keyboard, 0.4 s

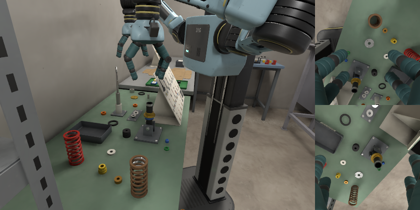R -116 118 865, 3 100 -3, 93 -2 37, 112, tips 19 -66 131, 19 66 131, -19 66 131, -19 -66 131. L -26 117 482, 0 100 0, -97 0 -22, 55, tips 19 36 131, 19 -36 131, -19 -36 131, -19 36 131. Base. Camera 511, 1 40 92, 100 -3 0

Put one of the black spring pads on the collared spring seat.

R> a1 w2 i1 j1
